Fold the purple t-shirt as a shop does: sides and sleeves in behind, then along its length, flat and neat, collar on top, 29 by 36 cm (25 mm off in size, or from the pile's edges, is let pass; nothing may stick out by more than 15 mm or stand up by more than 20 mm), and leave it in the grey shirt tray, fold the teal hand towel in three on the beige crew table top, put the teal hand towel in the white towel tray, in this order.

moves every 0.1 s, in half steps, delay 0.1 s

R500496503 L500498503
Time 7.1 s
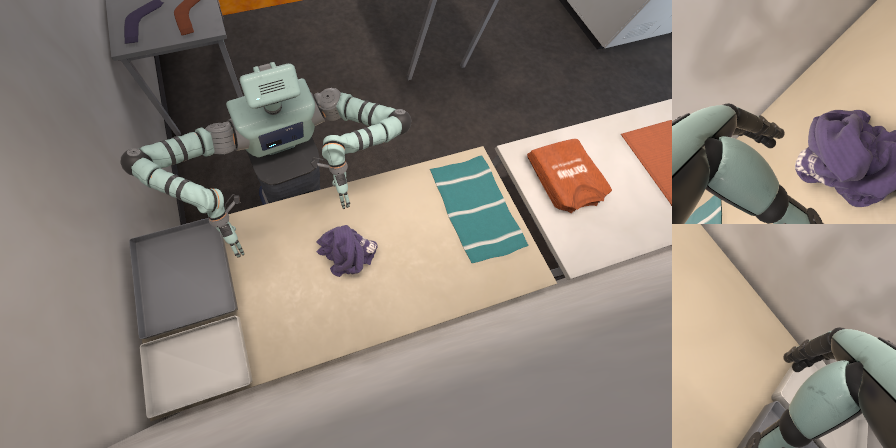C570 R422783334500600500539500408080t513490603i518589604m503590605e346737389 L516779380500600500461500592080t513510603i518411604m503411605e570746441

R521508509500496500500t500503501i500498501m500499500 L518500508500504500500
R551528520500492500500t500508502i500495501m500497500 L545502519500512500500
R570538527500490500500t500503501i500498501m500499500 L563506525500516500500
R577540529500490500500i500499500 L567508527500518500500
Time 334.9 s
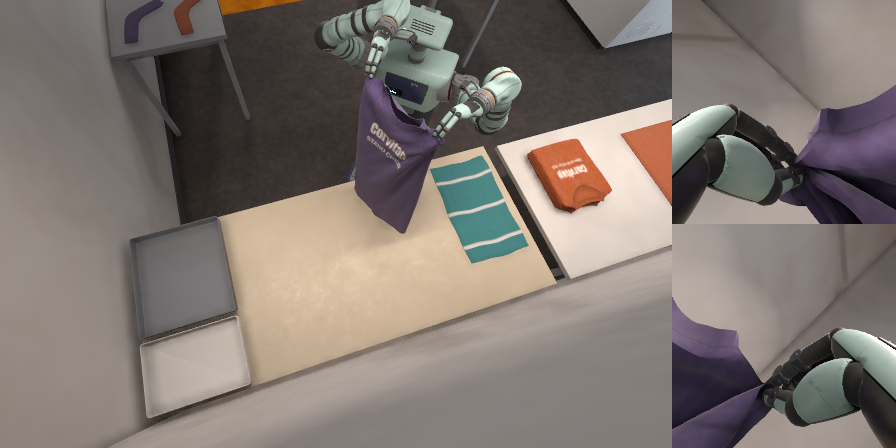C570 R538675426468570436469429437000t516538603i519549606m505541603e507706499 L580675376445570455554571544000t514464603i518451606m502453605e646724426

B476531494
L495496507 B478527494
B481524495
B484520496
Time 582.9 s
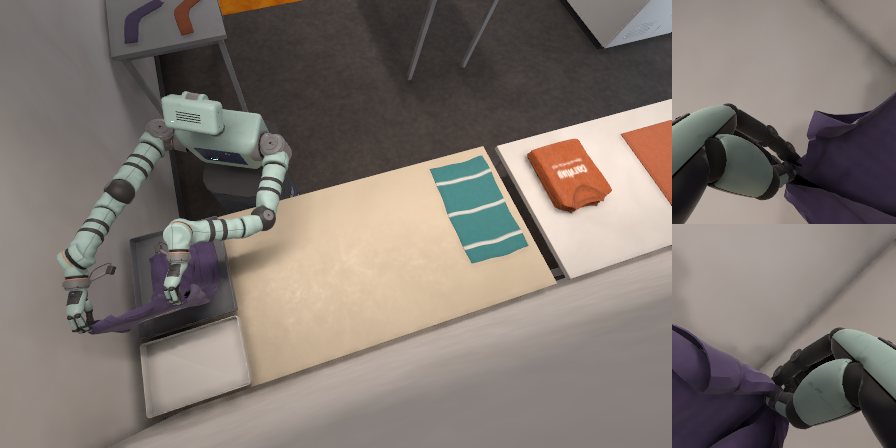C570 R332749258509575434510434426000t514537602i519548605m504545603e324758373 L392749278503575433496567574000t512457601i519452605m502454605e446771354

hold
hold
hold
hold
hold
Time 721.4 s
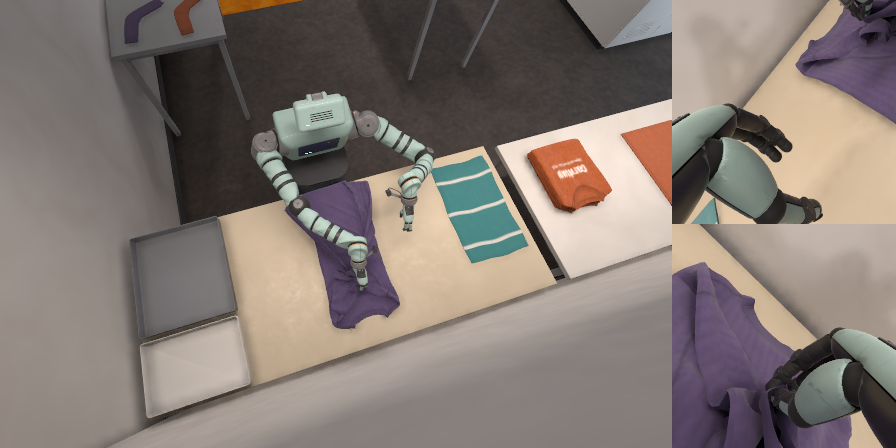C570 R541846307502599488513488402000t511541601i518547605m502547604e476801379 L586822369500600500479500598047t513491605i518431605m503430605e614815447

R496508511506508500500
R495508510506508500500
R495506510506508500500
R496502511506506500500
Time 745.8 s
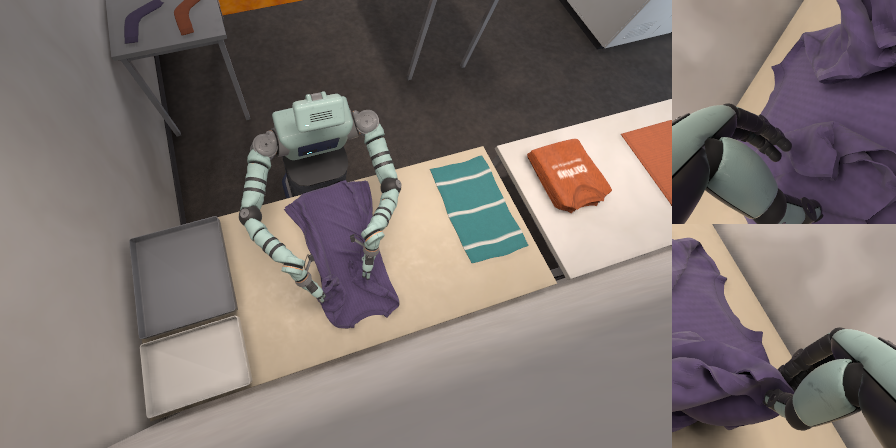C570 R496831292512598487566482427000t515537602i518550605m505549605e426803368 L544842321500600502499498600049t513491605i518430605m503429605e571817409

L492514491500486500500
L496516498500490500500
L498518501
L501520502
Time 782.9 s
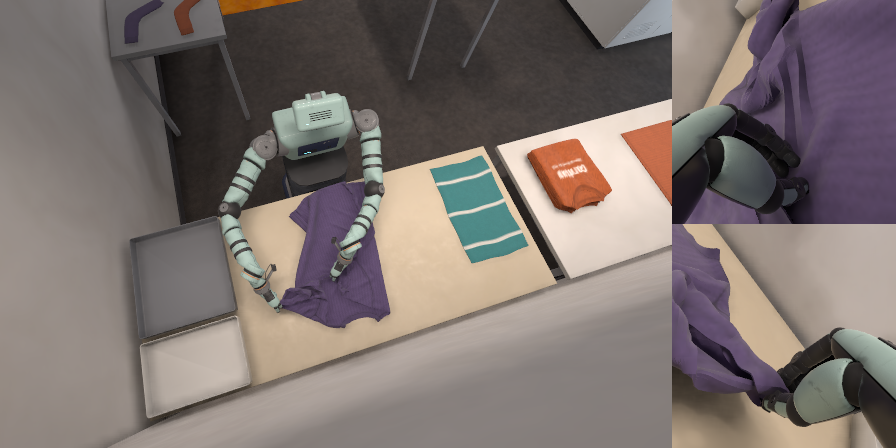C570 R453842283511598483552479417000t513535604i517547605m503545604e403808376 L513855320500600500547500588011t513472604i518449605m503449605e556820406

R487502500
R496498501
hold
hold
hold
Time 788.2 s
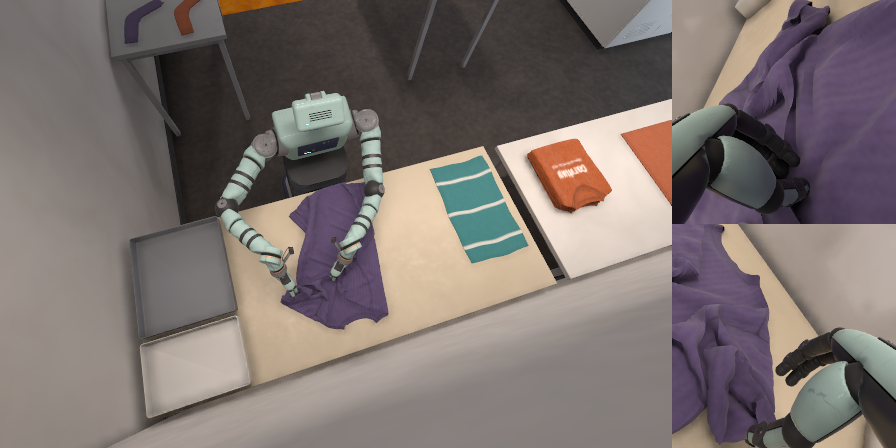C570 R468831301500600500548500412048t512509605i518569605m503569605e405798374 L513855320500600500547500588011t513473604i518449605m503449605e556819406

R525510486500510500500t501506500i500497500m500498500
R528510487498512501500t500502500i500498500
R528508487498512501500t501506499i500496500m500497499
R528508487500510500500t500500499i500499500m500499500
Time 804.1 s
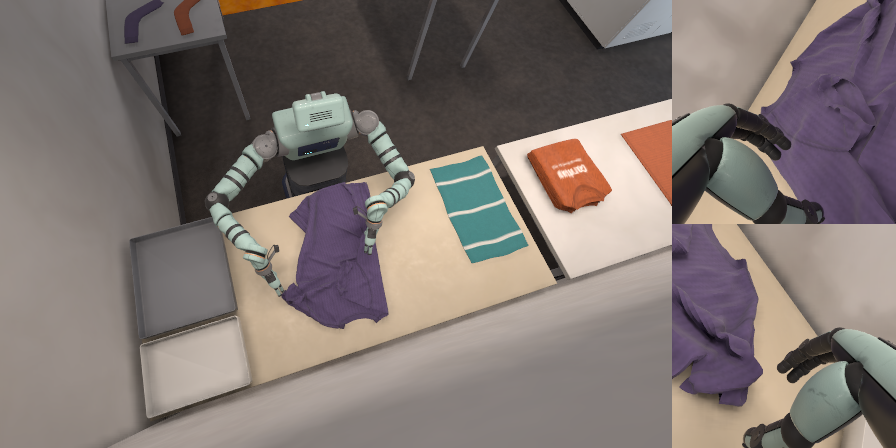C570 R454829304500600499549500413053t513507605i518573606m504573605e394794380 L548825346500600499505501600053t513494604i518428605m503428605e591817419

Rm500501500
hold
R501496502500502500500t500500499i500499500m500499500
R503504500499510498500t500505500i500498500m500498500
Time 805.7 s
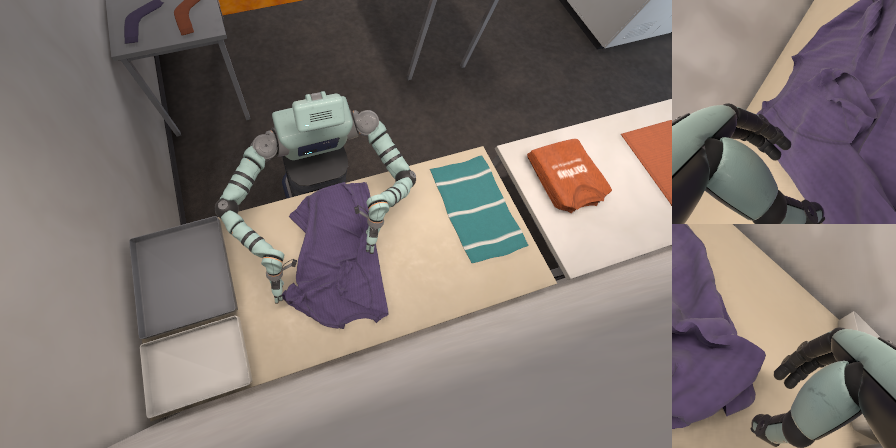C570 R455844297500600500494500400036t513517604i518564605m504566605e404800374 L548825346500600500505500600053t513494604i518428605m503428605e591817419

R501500502
hold
hold
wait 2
R501506504500506500500
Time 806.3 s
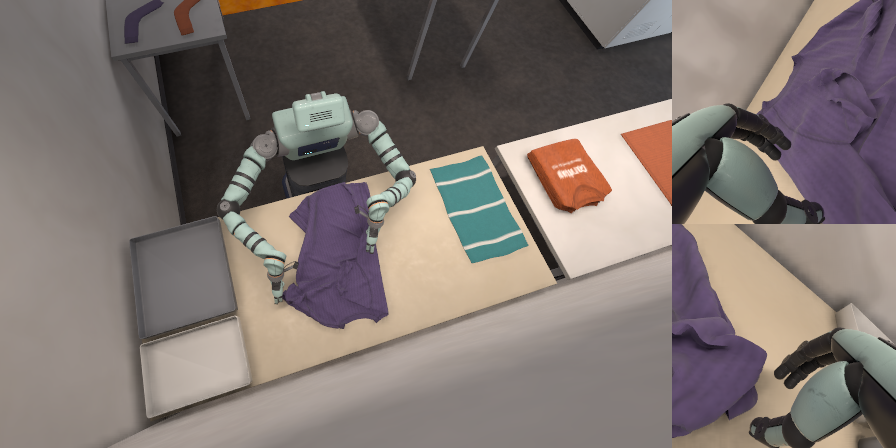C570 R455845297500600500492500400039t513514604i518565605m504566605e404800374 L548825346500600500505500600053t513494604i518428605m503428605e591817419

R504516505500512500500t500499500i500501500
R504520505498514501500
R503518503498516501500t500499500m500501500
R503516503500516500500
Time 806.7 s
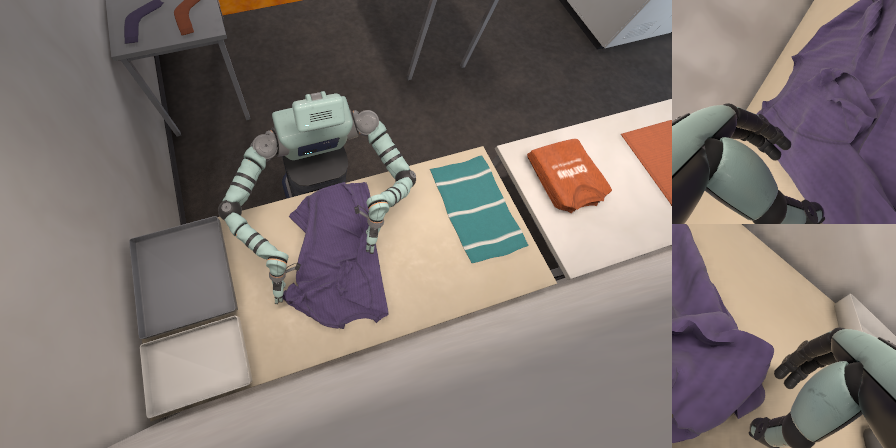C570 R456850297500600500481500402040t513513604i518566605m504566605e407802373 L548825346500600500505500600053t513494604i518428605m503428605e591817419

R501514504500514500500
R501514504500508500500
R501514502e510504497
R501510502
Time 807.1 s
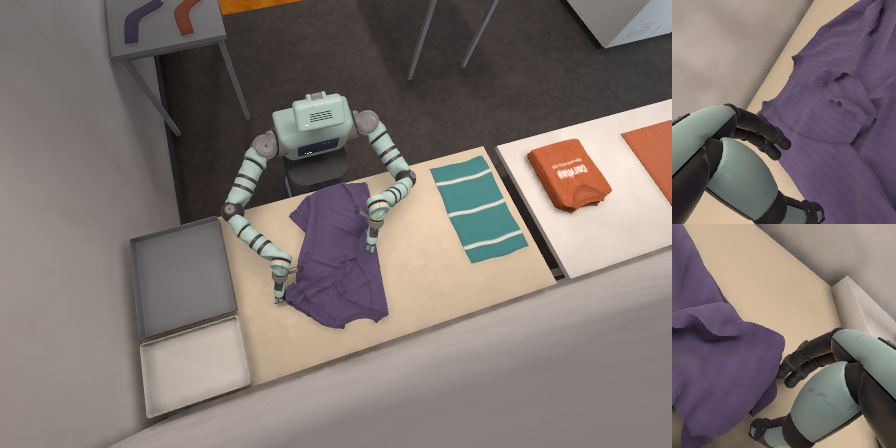C570 R456853297500600500474500403041t512513604i518566605m504567605e408804373 L548825346500600500505500600053t513494604i518428605m503428605e591817419

R500506503
hold
hold
Rt500502500i500498500m500498500
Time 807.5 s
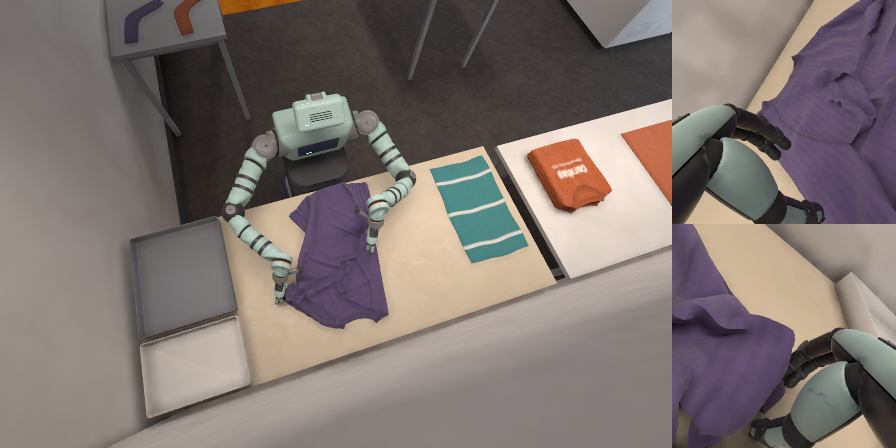C570 R456855297500600500475500403041t512513604i518566605m504567605e408804373 L548825346500600500505500600053t513494604i518428605m503428605e591817419

Rt500504500m500499500
Rt501510499i500494500m500497500
Rt501517497i500489498m500495499
Rt501518496i500488498m500493499
Rt501515496i500489498m500493499
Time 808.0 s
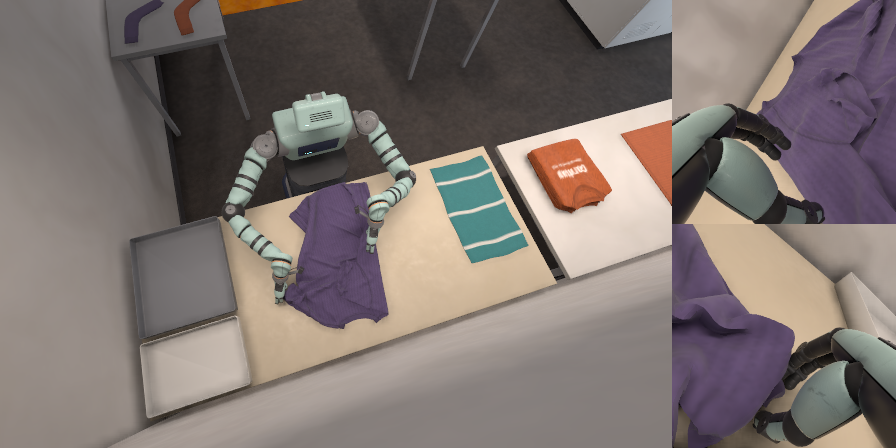C570 R456855297500600500475500403022t513525603i518557604m504562604e408804373 L548825346500600500505500600053t513494604i518428605m503428605e591817419

Rt501510497i500493498m500494499
Rt500505499i500495499m500495499
R501498502m500496500
Rt500503500i500496500m500496500
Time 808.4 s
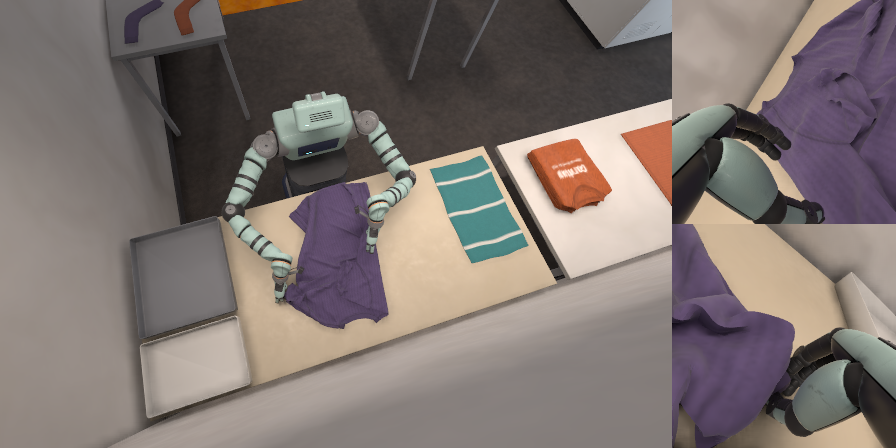C570 R456855297500600500475500403003t514536600i518549603m504555603e408804373 L548825346500600500505500600053t513494604i518428605m503428605e591817419

Rt500502500i500497500
Rt500503500i500496500m500497500
Rt500504499i499495499
Rt500506498i499494498m500497499
Rt501509496i499492497m500496499
Rt501510496i500491497
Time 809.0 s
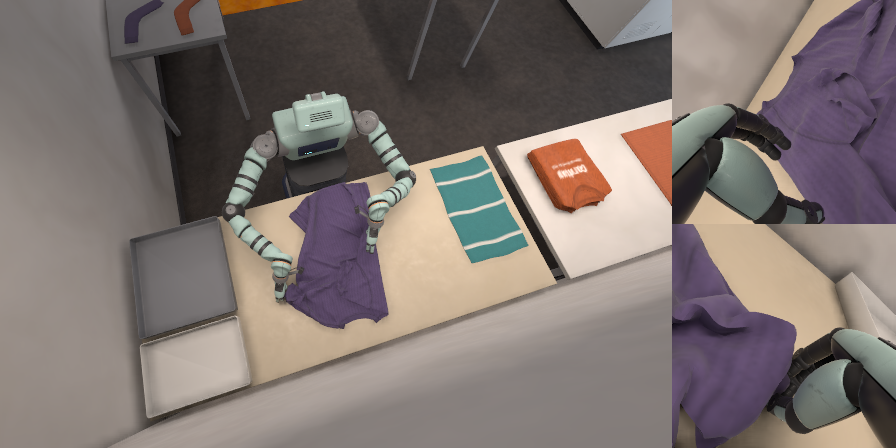C570 R456855297500600500475500403000t514536601i517548604m504550603e408804373 L548825346500600500505500600053t513494604i518428605m503428605e591817419

hold
Rt501510496i500490497m500498500
R503496503t501511496i499490496
Ri499489496m500498500
hold
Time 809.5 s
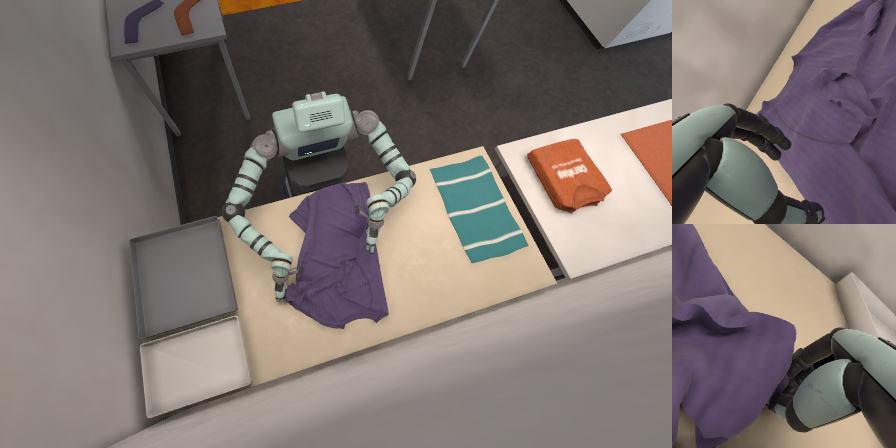C570 R457855297500600500475500403000t513538602i517549605m504545603e409804373 L548825346500600500505500600053t513494604i518428605m503428605e591817419

Rt502511496
Rt502512495i499488495m500499499
Rm500498500
Ri500487495
Ri500487495
hold
Ri499487495
R498496501t502512494
R494488500498496501500
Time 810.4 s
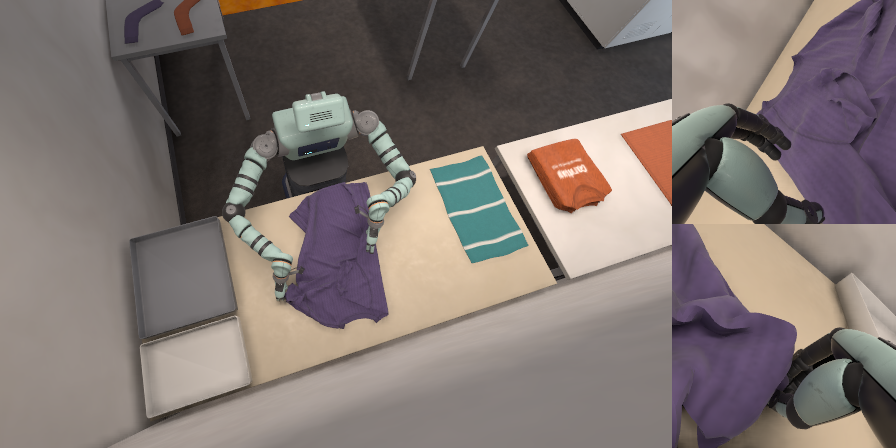C570 R456855297500600500475500403000t513538602i518549605m504544603e409804373 L548825346500600500505500600053t513494604i518428605m503428605e591817419

R492480499497494500500m500499499
R490476498497494500500
R490476498498492501500
R490480498498492501500
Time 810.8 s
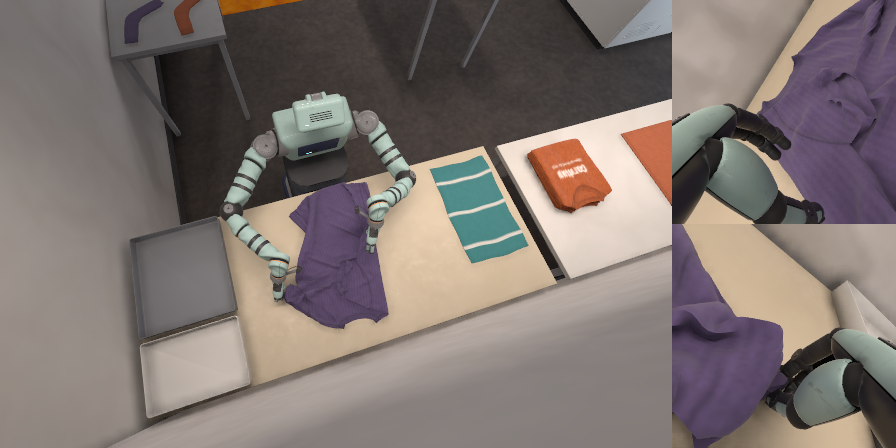C570 R454851295499600498480498402000t513538602i518549605m504544603e406802373 L548825346500600500505500600053t513494604i518428605m503428605e591817419

R489482496497492500500t501512495
R489486496497492500500
R489490496497492500500
R488494495497490500500i499486495m500499500
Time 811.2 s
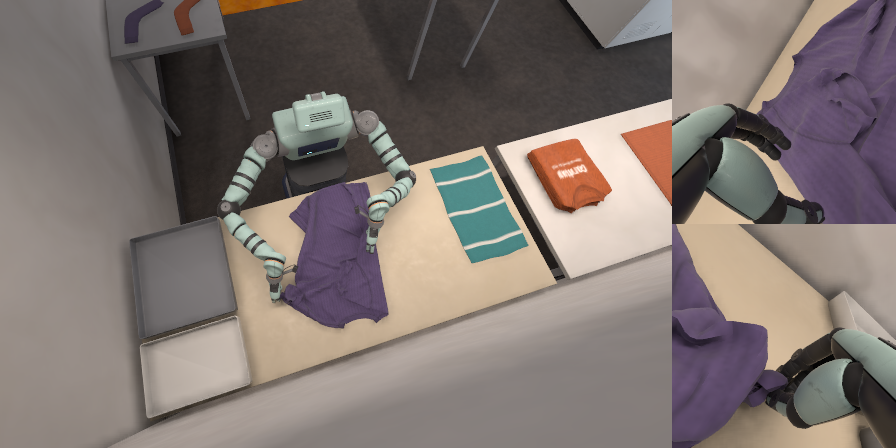C570 R452849294500600496486496401000t513539602i518549605m504544603e404801374 L548825346500600500505500600053t513494604i518428605m503428605e591817419

R488496495497488500500
R488496495498488501500t502513494
R486496493498490501500m500498499
R485496492497490500500
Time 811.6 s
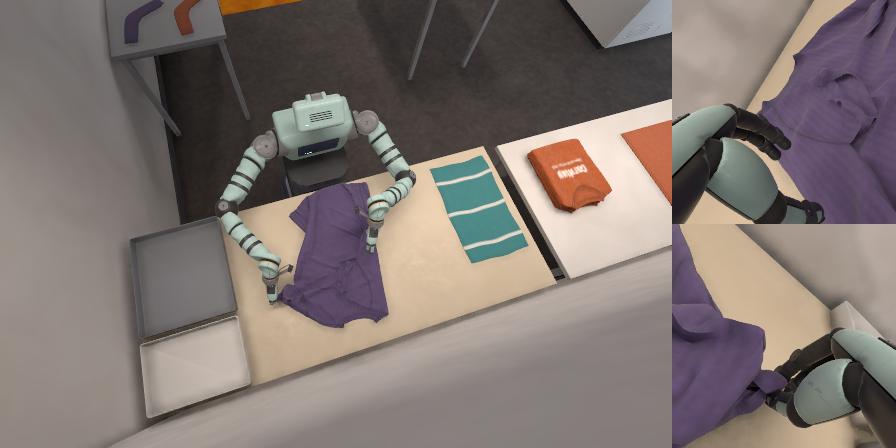C570 R449849292499600495495495400000t513539602i519547605m504544603e402802375 L548825346500600500505500600053t513494604i518428605m503428605e591817419

R485496492497488500500
R485496492497488500500i497487494
R485496492497488500500
R485496492497488500500t502513494
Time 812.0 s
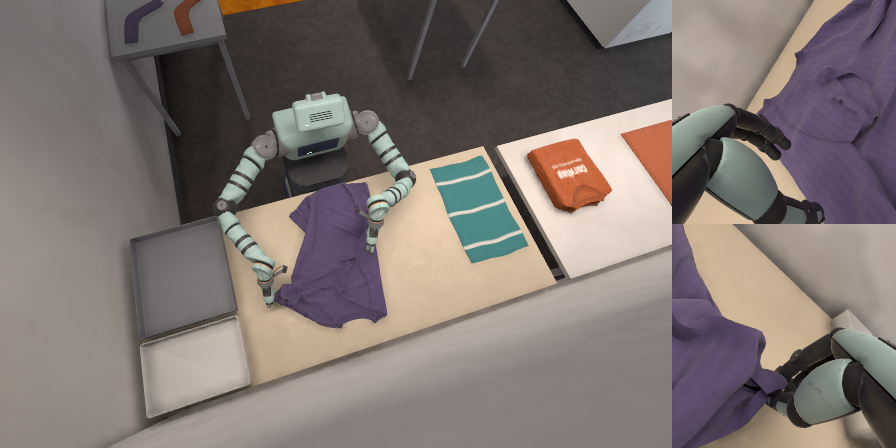C570 R445849289500600493504493400000t512539602i517548605m504543603e400802376 L548825346500600500505500600053t513494604i518428605m503428605e591817419

R485496492497490500500
R490496495i500486494
R498496501500498500500
hold
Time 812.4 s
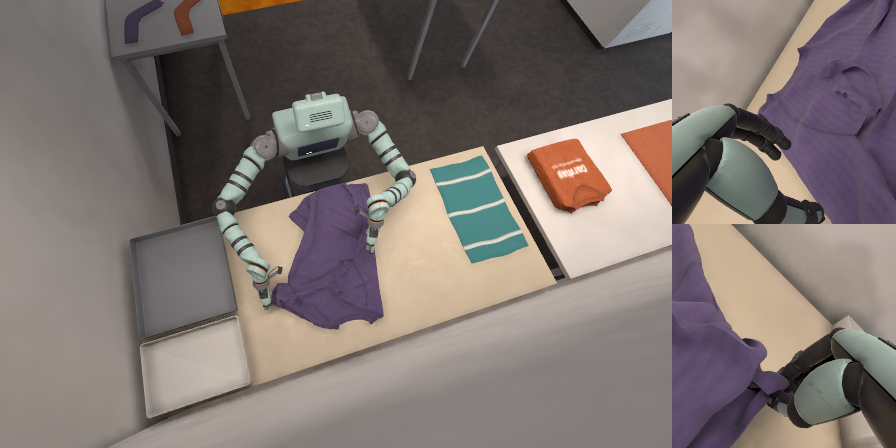C570 R443849288501600493509493401000t512539602i518548605m504543603e399802377 L548825346500600500505500600053t513494604i518428605m503428605e591817419

hold
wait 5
R515480505 L513496512500498500500
R529464509 L528494521500496500500
R534458513497498500500 L535494523500496500500
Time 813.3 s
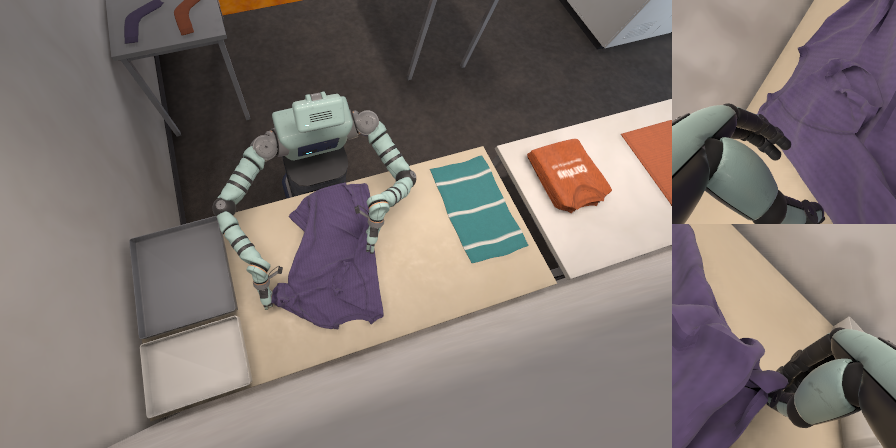C570 R446845288501600492509492401000t512539602i518548605m504543603e400801376 L551825348500600500503500600053t513494604i518428605m503428605e593817421

R537460513 L534496521500496500500
R536462511499498498500 L531494521500494500500
R536464511500498500500 L531494521e516506518
R539464512498498501500 L531496521501496502500e516508518
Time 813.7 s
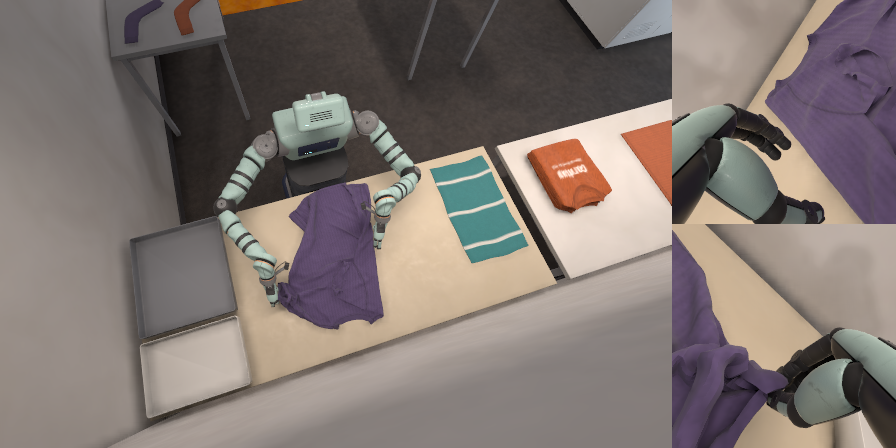C570 R454838290501600491510491401000t512539602i518548605m504543603e403798375 L558824352500600500500500600053t513494604i518428605m503428605e598817426

R539466512497498500500 L534494521500494500500e518504518
R539464512497498500500 L534496521
R540464510497498500500 L531494521500496500500
R542464512497498500500 L531494521500494500500
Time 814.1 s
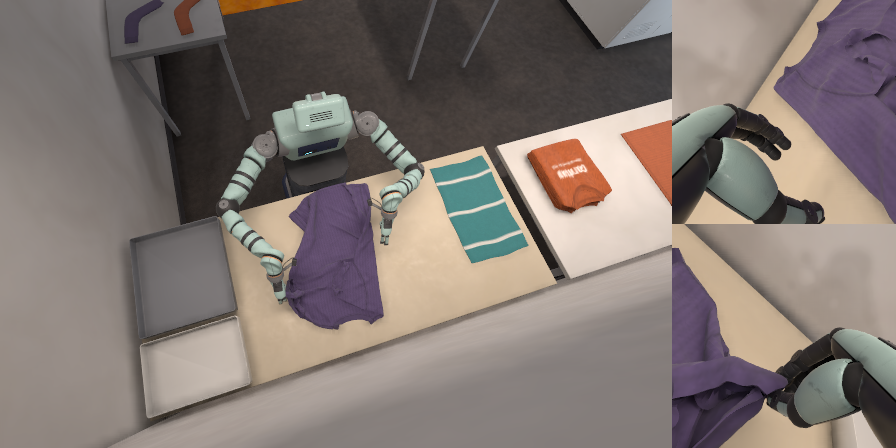C570 R463830292501599489512489401000t512539602i518548605m504543603e406796373 L565824357500600500497500600053t513494604i518428605m503428605e603818431

R542464512 L531494521
R544464512497500500500e531484490 L531494521502496499500
R546462513496500498500 L531496521502494499500
R546462513496500498500 L531494521500496500500
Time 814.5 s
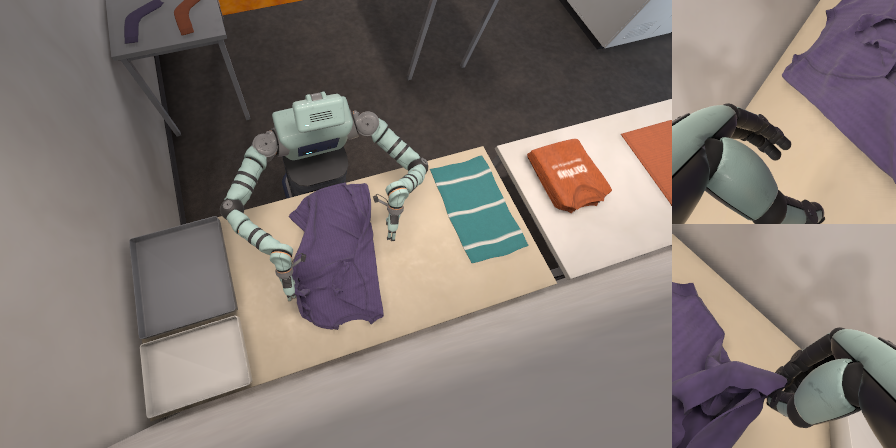C570 R473823295502599487512487402000t512539602i518548605m504543603e412792371 L572823361501600500493500600053t513494604i518428605m503428605e608817437

R546464511496500498500 L531494521500496500500
R546468511496500501500 L531494521500496500500
R547472512496500501500 L531494521500496500500
R547480512496500498500 L531494521500494500500e508504519
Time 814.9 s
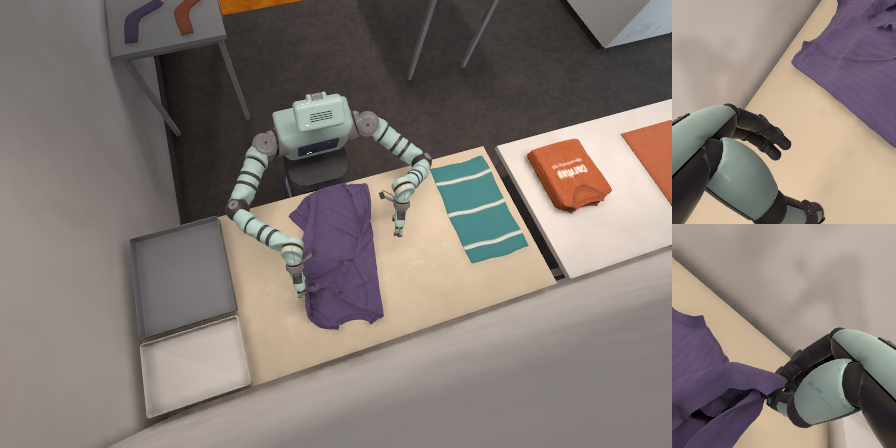C570 R482817296501599485512485402000t512539602i518548605m504543603e419790369 L578823365500600500490500600053t513494604i518428605m503428605e612816443

R544486512496500498500 L527496519
R543496510 L516496513500498500500
R545506509
R545514509
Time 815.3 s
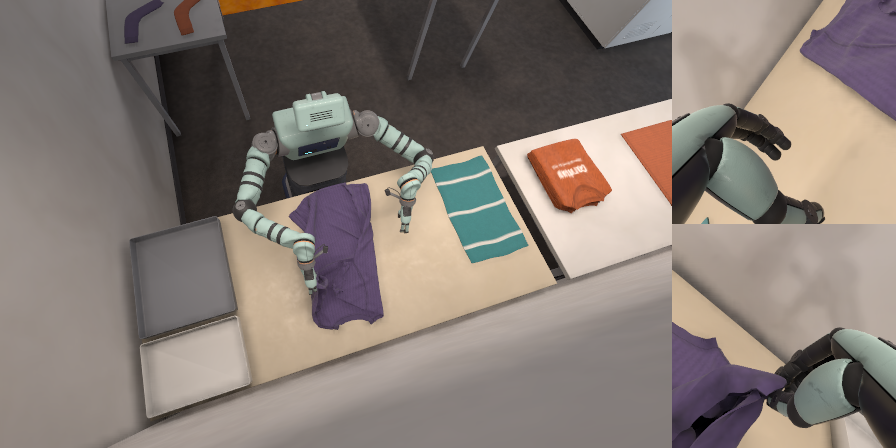C570 R493816298502598483512482402000t512539602i518548605m504543603e427790368 L583823368500600500488500599053t513494604i518428605m503428605e613816446

R543520510
R543526510 L498496501
R543530510
R542532509
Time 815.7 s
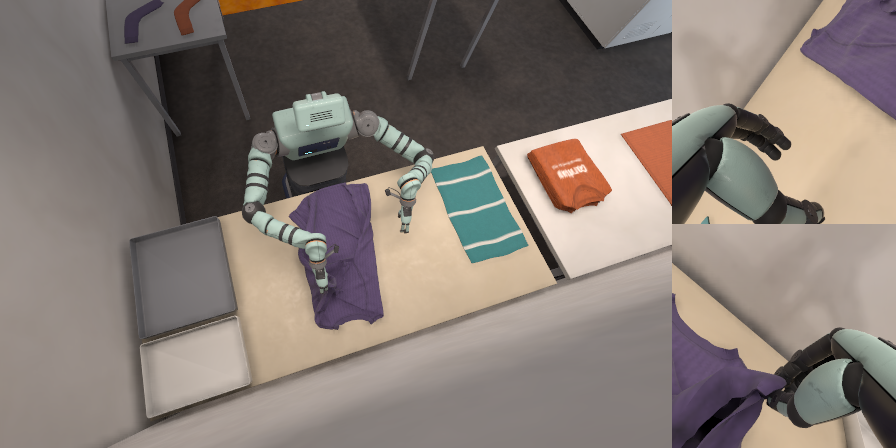C570 R503821300502598483512483402000t512539602i518548605m504543603e435793367 L583823368500600500488500599053t513494604i518428605m503428605e613816446

R542532509
R539530509
R538528510
R536526508
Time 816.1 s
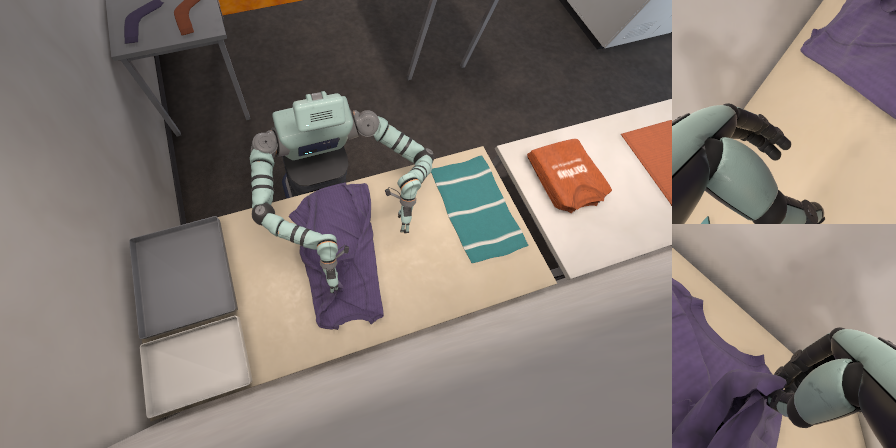C570 R514830302502598483512483402000t512539602i518548605m504543603e443796368 L583823367500600500488500599053t513494604i518428605m503428605e613816446

R533524508
R533524508502500499500e541506507
R532524507
R531522508500500500500
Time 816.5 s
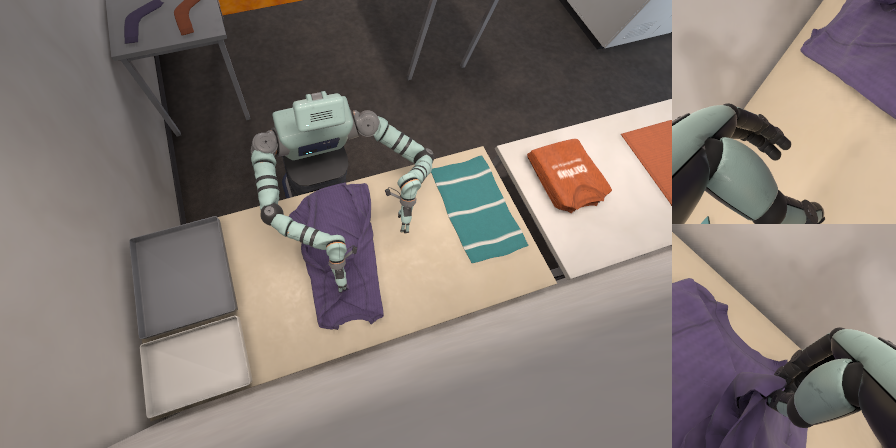C570 R521835303502599484512483402000t512539602i518548605m504543603e451798369 L583823367500600500488500599053t513494604i518428605m503428605e613816446

R531524508501500502500
R529522507
R526522506502500499500
R526522506
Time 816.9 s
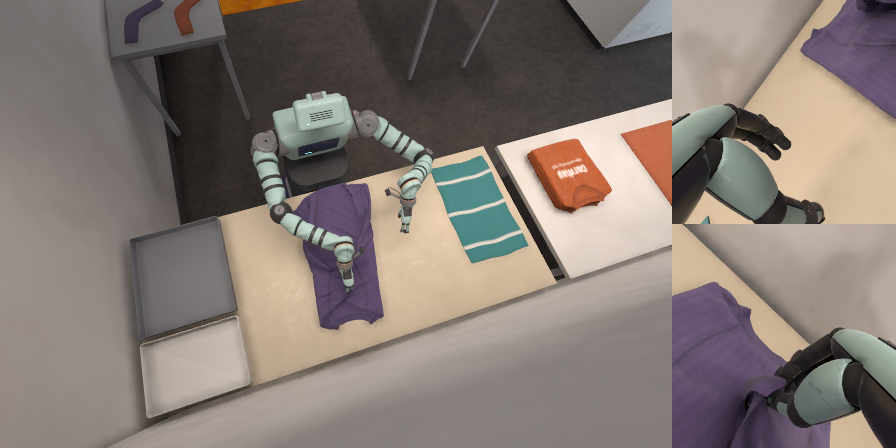C570 R528841304501599485512485402000t512539602i518548605m504543603e460801372 L583823368500600500488500599053t513494604i518428605m503428605e613816446

R521520506
R512510505500500500500
hold
hold
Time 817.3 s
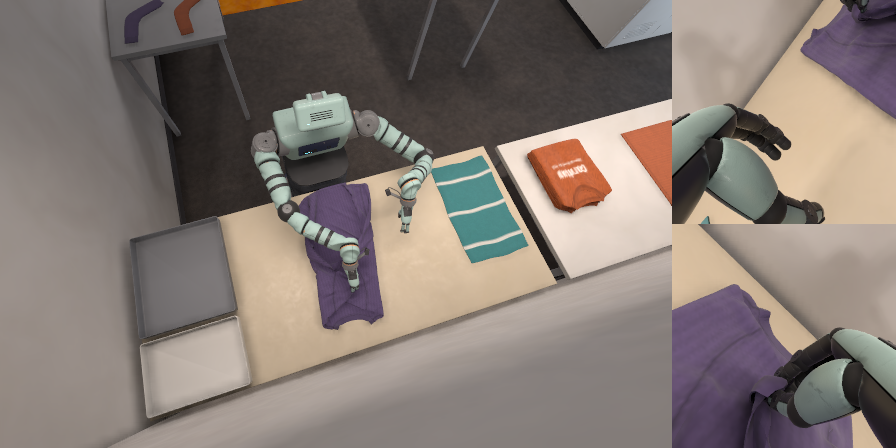C570 R533846305502599486512486402000t512539602i518548605m504543603e465802374 L583823368500600500488500599053t513494604i518428605m503428605e613816446

hold
hold
R495498504
R493498504 L496496501
R493496504
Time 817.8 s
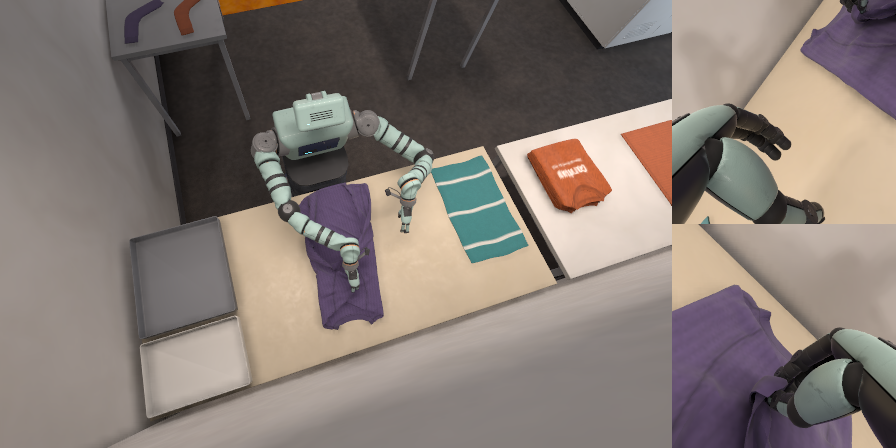C570 R533846305502599486512485402000t512539602i518548605m504543603e464802373 L583823368500600500488500599053t513494604i518428605m503428605e613816446

hold
hold
R484496503503500500500
R471498503
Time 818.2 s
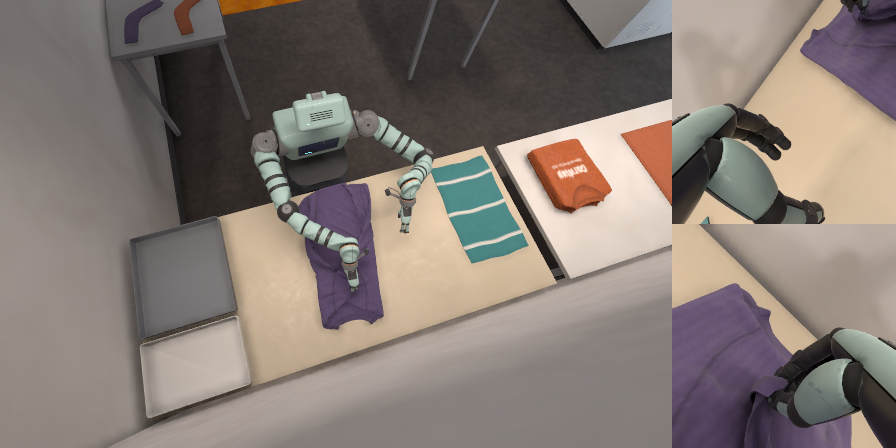C570 R532846305502599486512486402000t512539602i518548605m504543603e463802373 L583823367500600500488500599053t513494604i518428605m503428605e613816446

R469498503
R473498502503500500500
R476500502
R481500503503500500500
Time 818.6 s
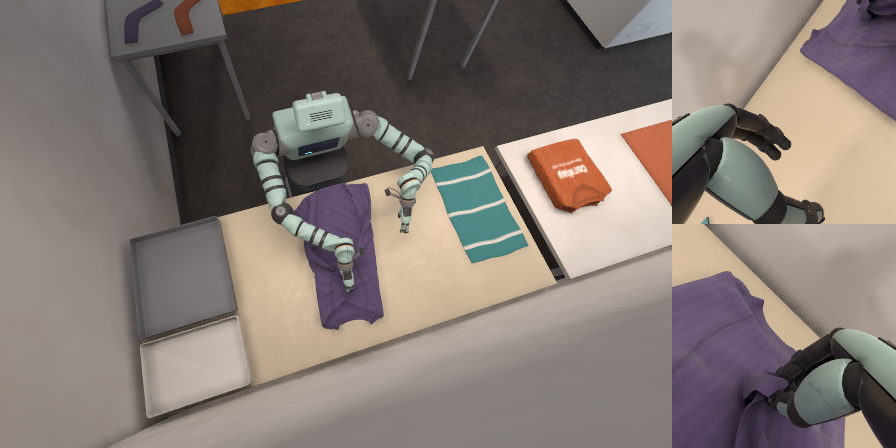C570 R526846305501599488512488402000t512539602i518548605m504543603e456803371 L583822367500600500488500599053t513494604i518428605m503428605e613816446

R484500503
R489502502503500500500
R491504502504500499500
R494506502504500499500
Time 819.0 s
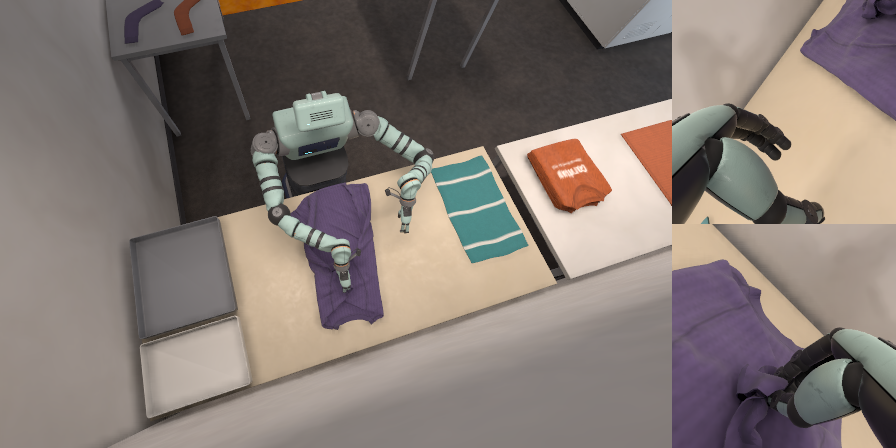C570 R523847305501599490512490401000t512539602i518548605m504543603e454804370 L583823367500600500488500599053t513494604i518428605m503428605e613816446

R496508501503500500500
R496510501504500502500
R496508501506500500500
R497504503
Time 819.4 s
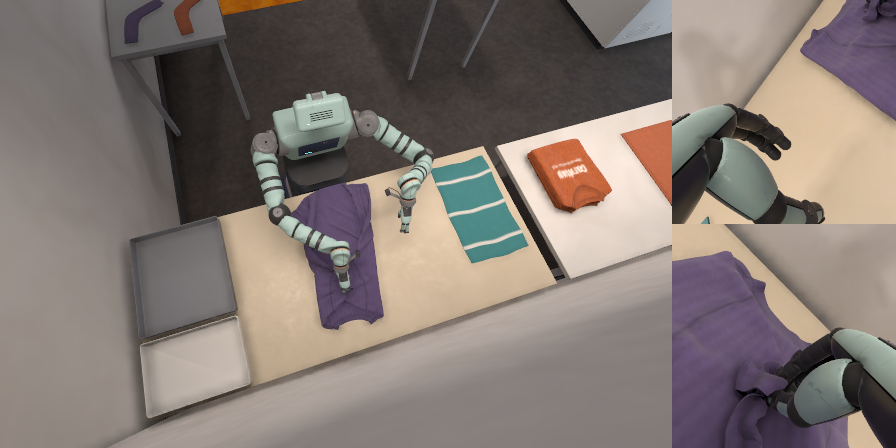C570 R523850305501600493512493401000t512539602i518548605m504543603e456805371 L583823367500600500488500599053t513494604i518428605m503428605e613816446

R497500503503500500500t502508497i499490496m500500501
R497498503t501498501i500497499m500504502
R500498503503500500500t501488502i500505500m500509502
Rt501490502i500502500m500505501
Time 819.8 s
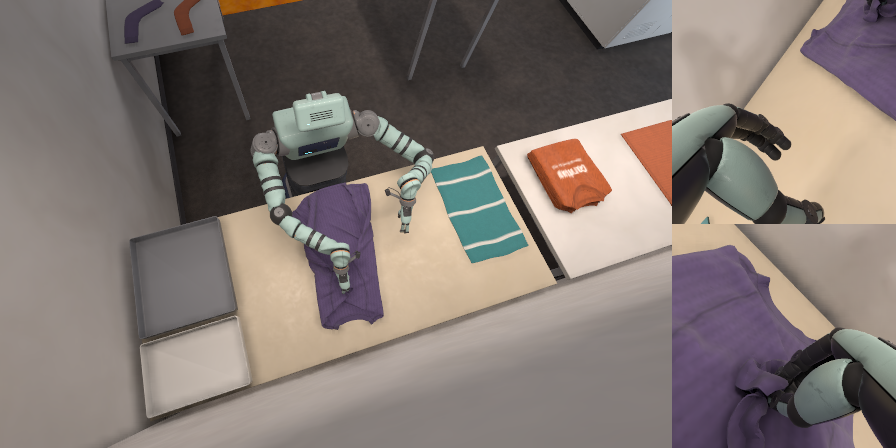C570 R523851305501600495512495401000t512537603i518548605m503545604e457805371 L583823367500600500488500599053t513494604i518428605m503428605e613816446

R500496503t501485502i500508500m500508501
R501496502503500500500t500495501i500503500m500503501
R501496502t500493500i500507500m500507500
R500496503t500499500i500501500m500502500
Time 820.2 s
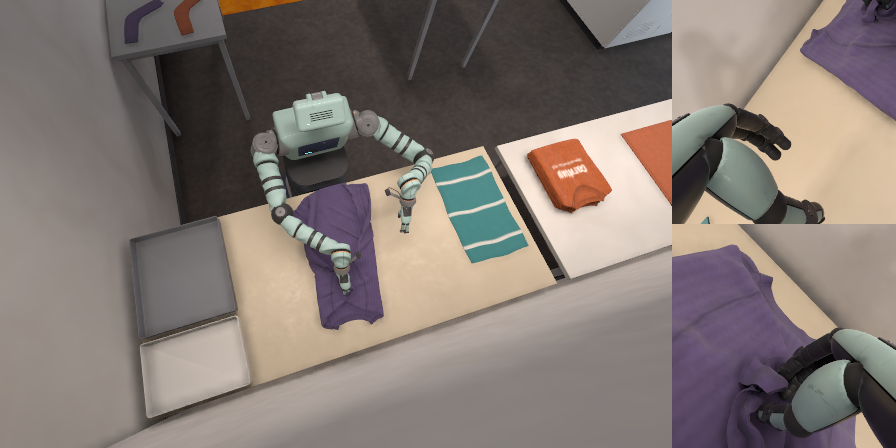C570 R524851304500600498512498401017t513524605i518554605m503554605e459804372 L583823367500600500488500599053t513494604i518428605m503428605e613816446

R500496503502500499500t500494500i500506500m500507500
R501496502503500500500t500498500i500502500m500502500
Rt500493500i500507500m500507500
R500496503503500500500t500490500i500509500m500510500
